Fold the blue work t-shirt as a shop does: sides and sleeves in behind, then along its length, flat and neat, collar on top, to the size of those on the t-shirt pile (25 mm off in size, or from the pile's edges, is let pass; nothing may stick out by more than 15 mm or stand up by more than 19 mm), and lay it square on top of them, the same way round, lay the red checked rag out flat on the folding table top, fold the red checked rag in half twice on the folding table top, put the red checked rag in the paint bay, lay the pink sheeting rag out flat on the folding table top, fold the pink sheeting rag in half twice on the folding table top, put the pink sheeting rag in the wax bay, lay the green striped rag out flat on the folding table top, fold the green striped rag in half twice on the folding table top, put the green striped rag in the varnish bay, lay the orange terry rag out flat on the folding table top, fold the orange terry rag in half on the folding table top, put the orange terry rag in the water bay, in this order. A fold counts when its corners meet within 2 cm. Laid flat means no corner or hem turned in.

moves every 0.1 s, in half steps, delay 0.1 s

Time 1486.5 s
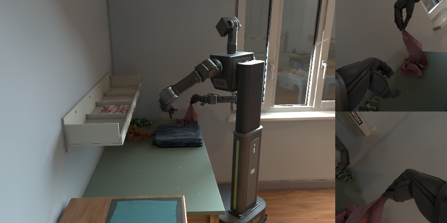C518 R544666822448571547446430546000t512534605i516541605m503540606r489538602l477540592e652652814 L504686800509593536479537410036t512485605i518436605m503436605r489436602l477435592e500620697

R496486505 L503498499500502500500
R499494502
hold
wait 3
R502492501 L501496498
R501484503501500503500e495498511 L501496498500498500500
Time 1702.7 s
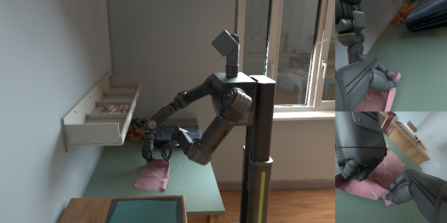C518 R469707655500600500487500401000t511530605i519541605m502542605r489539603l477540591e524632719 L495706658501600499589499454000t513467605i514456606m504458605r489462602l477461592e536659574

hold
hold
hold
hold
hold
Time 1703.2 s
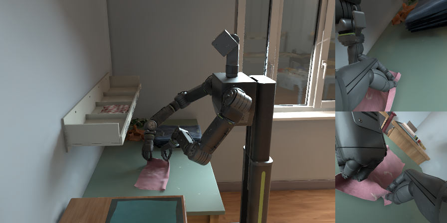C518 R469707655500600500487500401000t510531605i519541605m502543605r489539603l477540591e524632719 L495707658501600499589499454000t513467605i514456606m504458605r489462602l477461592e536659574

hold
hold
hold
hold
hold
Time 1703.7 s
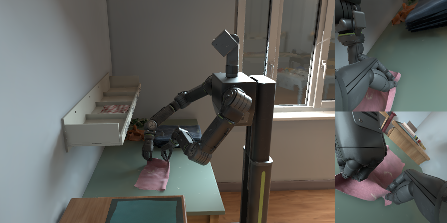C518 R469707655500600500487500401000t510531605i519541605m502543605r489539603l477540591e524632719 L495707658501600499589499454000t513467605i514456606m504458605r489462602l477461592e536659574

hold
hold
hold
hold
hold
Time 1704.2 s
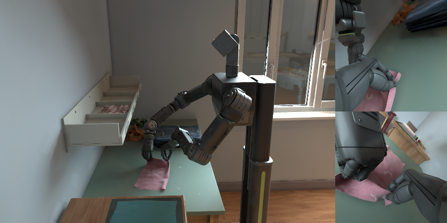C518 R469707655500600500487500401000t510531605i519541605m502543606r489539603l477540591e524632719 L495707658501600499589499454000t513467605i514456606m504458605r489462602l477461592e536659574

hold
hold
hold
hold
hold
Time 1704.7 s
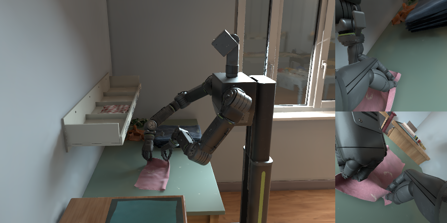C518 R469707655500600500487500401000t510531605i519541605m502543606r489538603l477540591e524632719 L495707658501600499589499454000t513467605i514456606m504458605r489462602l477461592e536659574

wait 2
Rt505525489 Lt503476489
Rt505524490i498487494 Lt503477490i502514494
Rt505523491i498488495m502493497 Lt502478491i503514495
Rt505522491 Lt502479491m500505498
Li496513494
Rt506522491 Li493511495m500505498
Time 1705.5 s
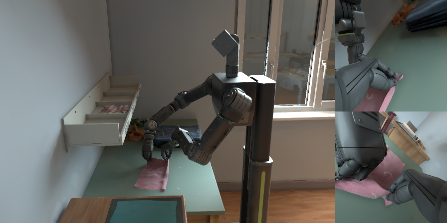C518 R469707655500600500487500401000t508530605i514541605m503543606r489539603l477540591e524632719 L495707658501600499589499454000t514465604i523458606m504459605r489462602l477461592e536659574

Lt501481492
Rt506522492
Ri502489496
hold
R501496498500502500500 L502496496
R501492498 L503492493
R500484496500506500500 L503484488
R501476494500508500500 L505478485500498500500
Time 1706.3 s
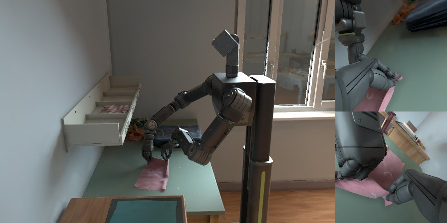C518 R469706655500600500486500401000t508530605i515540605m503543606r489539603l477540591e524632719 L495706657501600499589499454000t513464604i521456606m503459605r489462602l477461592e536659573

R500470491499510502500 L507470477t502483493
R497466488497512501500 L508464468500496500500
R495464482497514501500 L507460461500496500500
R494462475497514501500 L506460459500494500500
R495464469497514501500 L501464454e492492461
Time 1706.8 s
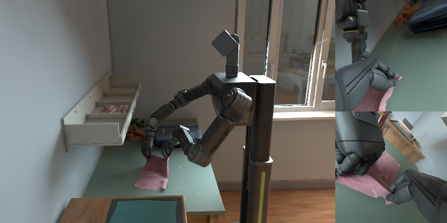C518 R468699652500600499478499403000t508530605i515540605m503543606r489539603l477540591e524629721 L496699651501600500590499457000t513464604i521456606m503458605r489462602l477461592e536659567

R495466464497514501500 L498468453500496500500e491490458
R493470457497512501500 L495470449500496500500
R493474453497512501500e479490484 L493474448
R493478448497512501500 L494478446500496500500
R493482448497512501500 L492482446
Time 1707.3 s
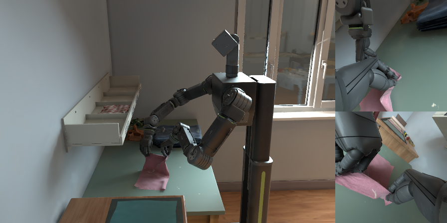C518 R467694645499600497469497405000t508530605i515540605m503543606r489539603l477540591e520627719 L495693642500600500591500459000t513464604i521456606m503458606r489462602l477461592e535658558

R493486448497512501500 L492486446500496500500
R493488448498512504500 L490488445500496500500
R492490450498512504500 L493492444500496500500
R492492450499512502500 L491492443
R491494449497510501500 L492494441499496502500
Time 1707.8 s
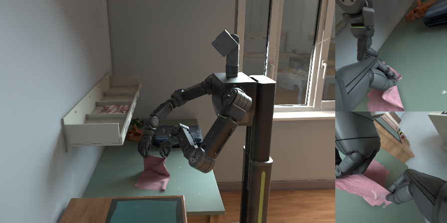C518 R465692635498600496461495408000t508530605i515540605m503543606r489539603l477540591e517628714 L493691631500600500592500461000t513464604i521456606m503458606r489462602l477461592e536656548

R491496449497508501500 L494498442e508484451
R492500450499506502500 L494502442
R493502453499506502500 L494504442500498500500
R493504453499506502500 L494506442
R492506452 L494510442
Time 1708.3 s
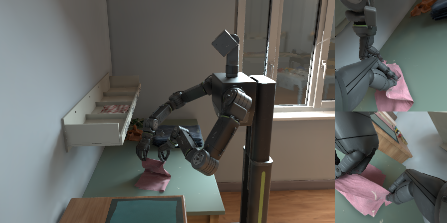C518 R463692623497600495456494410000t508530605i515540605m503543606r489539603l477540591e514630706 L491691618500600500593500463000t513464604i521456606m503457606r489462602l477461592e539653538

R490510451499504502500 L494512446
R490512451 L494514446
R491516454 L493518448
R493518455 L493522448
R494524455 L494526451
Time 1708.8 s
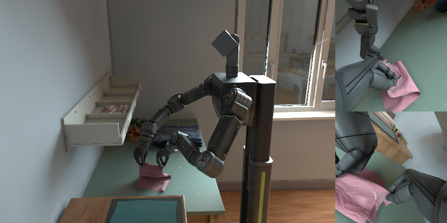C518 R461695613497600494454494411000t508530605i515540605m503543606r489539603l477540591e511633697 L489694607500600500593501463000t513464604i521456606m503457606r489462602l477461592e543650529

R493526457 L495530454
R494530462 L496532456
R494534466e494510451 L495536458
R496534471 L497538463
R496532476 L499538469
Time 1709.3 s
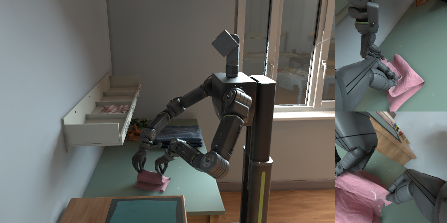C518 R460702605497600494454494411000t508530605i515540605m503543606r489539603l477540591e511636687 L487701598500600500593500463000t513464604i521456606m503457606r489462602l477461592e547648523

R498528481 L500532476
R497522488 L501524483e503494495
R499514493 L501516489
hold
L503504499
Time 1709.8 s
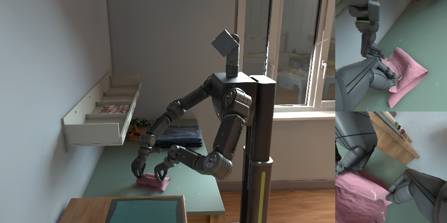C518 R459706602497600494454494411000t508530605i515540605m503543606r489539603l477540591e511638682 L487706594500600500593501463000t513464604i521456606m503456606r489462602l477461592e548647522

hold
hold
R501500503 L504502500
R502502501 L503504499
R503504499 L502506496498498499500
R503506499 L503510495
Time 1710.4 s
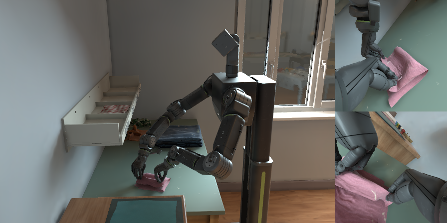C518 R459707602497600494454494411000t508530605i515540605m503543606r489539603l477540591e511638681 L487706594500600500593501463000t513464604i521456606m503456606r489462602l477461592e549647522

R505508498 L503514493
R506510496 L503516493
R507510494 L503516493
R507508494 L503514493499500497500
R506508496 L504510495
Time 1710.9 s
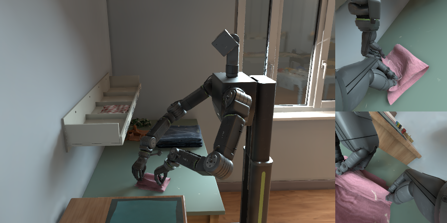C518 R460709600496600494454493411000t508530605i515540605m503543606r489539603l477540591e512639680 L487709592500600500593500464000t513464604i521456606m503456606r489462602l477461592e549648522

L504508497
hold
hold
hold
R502498501
hold
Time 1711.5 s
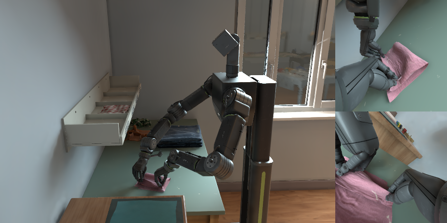C518 R460709600496600494454493411000t508530605i515540605m503543606r489539603l477540591e512639679 L487710591501600499593499464000t513464604i521456606m503456606r490462602l477461592e549648522

hold
hold
R502498501 L502500501
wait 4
Rt506519493i502492497m501495497r500501500l500502501 Lt502486494i496511496m501506497r500498501l499498500
Rt505509497i502500500m500502499r500507500l499507501 Lt501497497i497503498m500499498r500493501l499495500
Rt504499499i502511501m500509500r499515501l499512501 Lt500508500i498492500m500492499r499483502l499487501
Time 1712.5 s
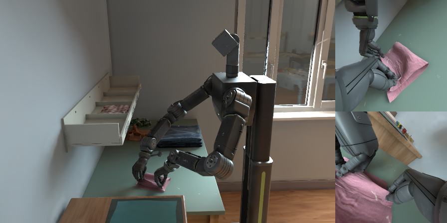C518 R460709600496600495454493411000t509530605i517541605m503543606r489540603l476542592e512639679 L487710591501600499593499464000t512465604i519456606m503456606r490461602l477459592e549648522

Rt504495500i501513501m500510500r500511500l500513500 Lt501510500i499495498m500490499r500487501l499485501
Rt503494500i501513500m500510500r501507499l500508500 Lt501511501i499489499m500490500r500490499l500490500
Ri501508499m500505499r501504499l501505499 Lt501507501i499491499m500495500r500494499l501495499
Rt500498500i500502500m500501500 Lt500502500i500495500m500499500r500497500
Li500500501
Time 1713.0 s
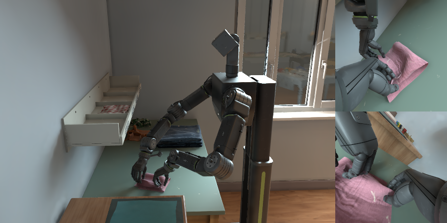C518 R460709600497600494454493411018t513525605i518555605m503554605r490553602l477555592e512639679 L487710591501600499593499464018t513476605i518445605m503446605r489446602l477445592e549648522

Ri500499500 Li500502500l500499500
Rt500501500
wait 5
R503498504 L503500504
hold
L503498504
hold
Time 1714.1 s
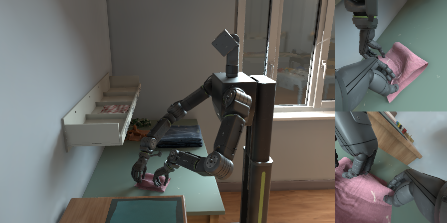C518 R460709600497600494454493411016t513525605i518554605m503554606r490554602l477555591e512639679 L487710592501600499593499464016t513475604i518447605m503446605r490446602l477444592e549648522

L501498503
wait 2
R503500504 L502496501
R505498504499500497500 L502492501
R506494505 L503486499
R507488503 L504482497501500503500
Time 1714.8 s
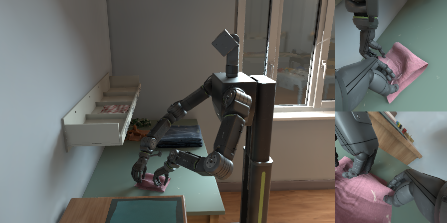C518 R460709600498600494454494411016t513525605i518554605m503554606r490554602l477555591e512639680 L487709592501600499593499464016t513475604i518447605m503446605r490446602l477444592e549648522

R507482503500498500500 L503476495501502503500
R506478505497498501500 L502474492503504504500
R507476508 L501472487503508504500
R507476512497498501500 L503472484502514505500
R508476515497496501500 L505474480502520505500
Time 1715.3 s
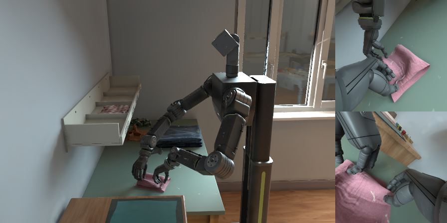C518 R461706601497600493455493411016t513525605i518554605m503554606r490554602l477555591e512638683 L487705590499600501592501461016t513475604i518447605m503446605r490446602l477444592e550644518

R508478515497496501500 L504478478504522506500
R508480517497496501500 L504484478504522506500
R506484516497496501500 L503488479504522506500
R505486513497498501500 L501490483503518504500
R502490510497498501500 L500492487501512503500
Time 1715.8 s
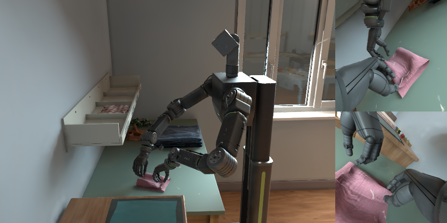C518 R462702604497600491457491410016t513525605i518554605m503554606r490554602l477555591e512637688 L488701586495600503585506448016t513475604i518447605m503446605r490446602l477444592e551638512

L500494491
hold
R503498504 L503498499500502500500
hold
hold
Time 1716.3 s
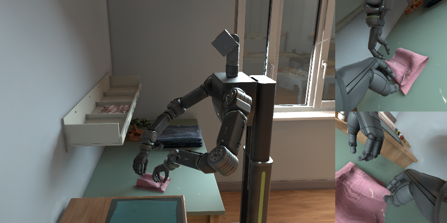C518 R462701605496599490458490410016t513525605i518554605m503554606r490554602l477555591e512637689 L487700584494600504583507444016t513475604i518447605m503446605r490446602l477444592e551636511

hold
R504500497502500501500t500494500i500505500m500505500r500505500l500506500
R506500492503498499500t500489500i500511500m500511500r500509500l500510500
R511500485505498498500t500486500i500514500m500513500r500514500l500513500
R515500483508496497500m500511500
R520504476511496496500t500494500l500506500
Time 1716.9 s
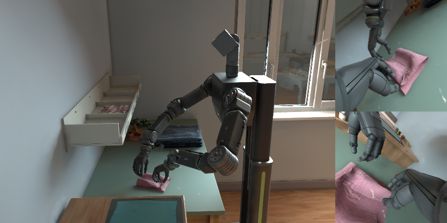C518 R463701603498600493459493409041t513513605i518567605m503566606r490567602l477568592e511636687 L487700584494600504582507444016t513475604i518447605m503446605r490446602l477444592e551636511

R524506472512494497500
R524512472511494496500
R521516474508496497500
R517524482505498498500
R514530489
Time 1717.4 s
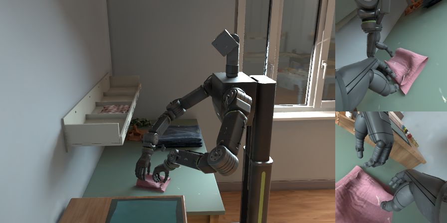C518 R467704598500600500462500408046t513510605i518568605m503569606r490569602l476571592e511637681 L487700584494600504582507444016t513475604i518447605m503446605r490446602l477444592e551636511

R509532495
R505530498
R503524499
R503516499
hold
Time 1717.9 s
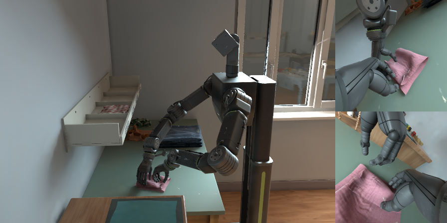C518 R468710597500600501462501408046t513510605i518568605m503569606r490569602l477571592e512640678 L487700584494600504582507444016t513475604i518447605m503446605r490446602l477444592e551636511

R504502502
hold
hold
Rt500507500i500495500m500495500r500495500l500494500
hold
Ri500495500m500494500r500495500l500494500
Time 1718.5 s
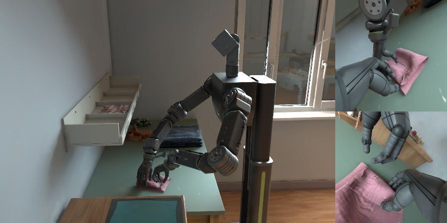C518 R469711597500600501462501408041t513513605i518566605m503567606r490567602l477568592e512640678 L487700584494600504582507444016t513475604i518447605m503446605r490446602l477444592e551636511

Rt500505500i500495500m500494500r500495500l500494500
Rt500504500i500495500m500494500r500495500l500494500
Rt500504500i500495500m500494500r500495500l500494500
Rt500505500i500495500m500494500r500495500l500495500
Rt500505500i500495500m500494500r500495500l501495500
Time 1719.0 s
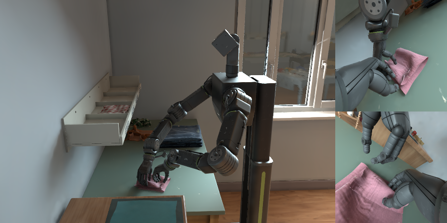C518 R469711597500600501462501408024t513521605i518558605m503557606r490558602l476558592e512640678 L487700584494600504582507444016t513475604i518447605m503446605r490446602l477444592e551636511

Rt500505500i500495500m500494500r500495500l501495500
Rt500505500i500495500m500494500r500495500l500495500
Rt500505500i500495500m500494500r500495500l500495500
Rt500506500i500495500m500494500r500495500l500495500
Rt500506500i500495500m500494500r500495500l500495500
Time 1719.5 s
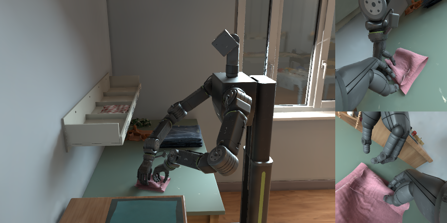C518 R469711597500600500462501408010t513527605i518551605m503549606r490551602l477551592e512640678 L487700584494600504582507444016t513475604i518447605m503446605r490446602l477444592e551636511

Rt500506499i500495500m500493499r500495500l500495500
Rt500507499i500494500m500493499r500495500l500495500
Ri500494500m500492499r500495500l500495500
Rt500502500i500493499r500495500l500495500
Rt500502499i499492498m501494498r500494500l500496500
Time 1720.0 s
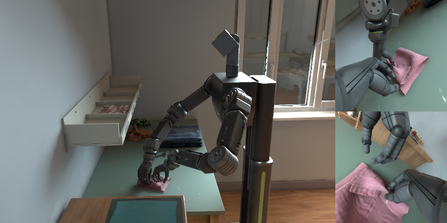C518 R469711597500600500462501408001t512530605i518546606m502543607r490544603l476543592e512640678 L487700584494600504582507444016t513475604i518447605m503446605r490446602l477444592e551636511

Rt501509497i499495498
R502500501t502515496i499494498m501494497
Rt502516495i499494498
hold
hold
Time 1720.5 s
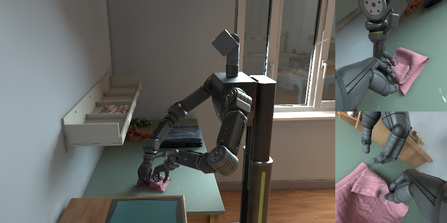C518 R469711597500600500462501408000t512529606i517543606m502541607r490539602l476540592e512640677 L487700584494600504582507444016t513475604i518447605m503446605r490446602l477444592e551636511

Rr500499499
R501498503
R503494504
R502490505
R503484508
R504478511
R506474516
R509468519500498500500e491482529
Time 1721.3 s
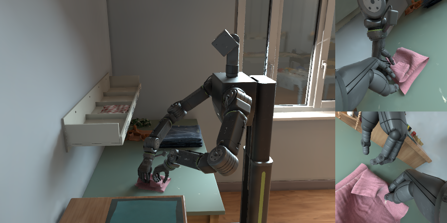C518 R469708598500600501462501408000t512529606i517543606m502541607r489539602l476540592e512639680 L487700584494600504582507444016t513475604i518447605m503446605r490446602l477444592e551636511

R510466522
R509468524500496500500
R511470525500494500500
R511472527500494500500
R513474528500492500500
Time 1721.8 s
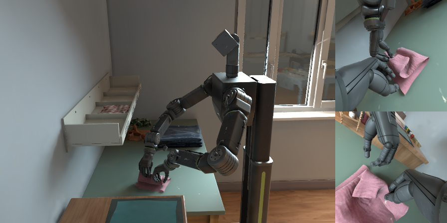C518 R470702602500600501464500407000t512529606i517543606m502541607r489539602l476540592e511635687 L487701584494600504582507444016t513475604i518447605m503446605r490446602l477444592e551636511

R514476531498492499500
R516480532
R516482532500494500500
R514484531500494500500
R513486528
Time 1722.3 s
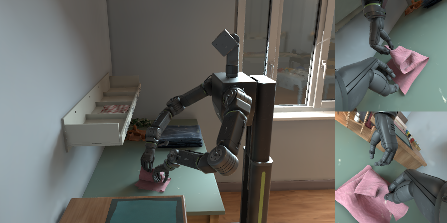C518 R473698609499600500469500405000t512529606i517543606m502541607r489539602l476540592e511633695 L487700584494600504582507444016t513475604i518447605m503446605r490446602l477444592e551636511

R510490522
R508494517501498498500
hold
R504498506
hold
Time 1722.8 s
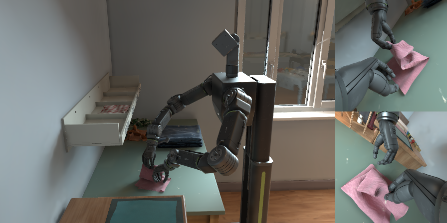C518 R474696612500600500470500404000t512529606i517543606m502541607r489539602l476540592e512632698 L487700584494600504582507444016t513475604i518447605m503446605r490446602l477444592e551636511

hold
R502498501
hold
R502496501
R503492504
R504488511
R508482517
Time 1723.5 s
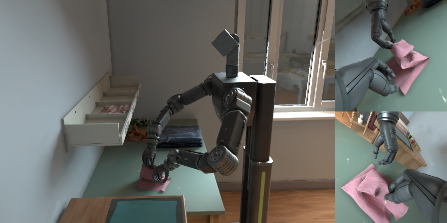C518 R474696613500600500470501404000t512529606i517543606m502541607r489539602l476540592e512632699 L487700584494600504582507444016t513475604i518447605m503446605r490446602l477444592e551636511

R511478525
R512476530
R516480536
R517486539
R519492540
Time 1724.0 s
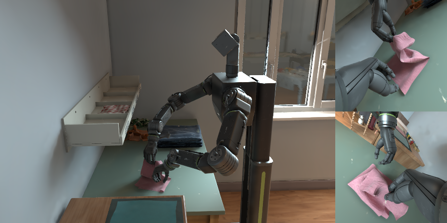C518 R477691619500600500470500404000t512529606i517543606m502541607r489539602l476540592e513630706 L487700584494600504582507444016t513475604i518447605m503446605r490446602l477444592e551636511

R518498542
R518504542
R517508543
R517510543
R517512543e516492532
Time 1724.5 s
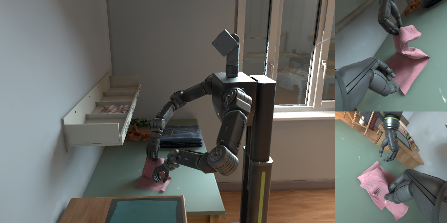C518 R480693628500600500470500404000t512529606i517543606m502541607r489539602l476540592e518629713 L487700584494600504582507444016t513475604i518447605m503446605r490446602l477444592e551636511

R516514541
R516518541
R515520538
R516524536
R513524533
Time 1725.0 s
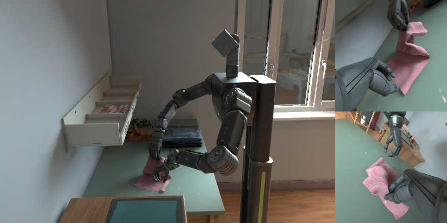C518 R483697636500600500471500404000t512529606i517543606m502541607r489539602l476540592e521629719 L487700584494600504582507444016t513475604i518447605m503446605r490446602l477444592e551636511

R513524528
R510522522
R508518515
R507510510
R504504506
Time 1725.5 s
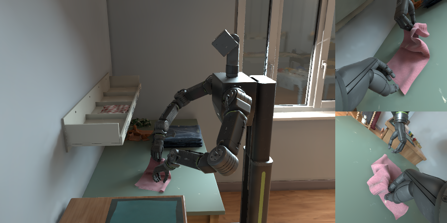C518 R484701640500600500470501404000t512529606i517543606m502541607r489539602l476540592e524629722 L487700584494600504582507444016t513475604i518447605m503446605r490446602l477444592e551636511

hold
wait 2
R504500502
R504502506
R506504511
R507506519
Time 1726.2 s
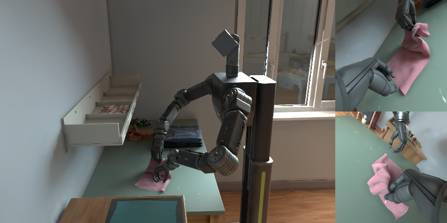C518 R484701641500600501471501404000t512529606i517543606m502541607r489539602l476540592e525629722 L487700584494600504582507444016t513475604i518447605m503446605r490446602l477444592e551636511

R511506525
R513508528
R514508531
R514508531
R514506531
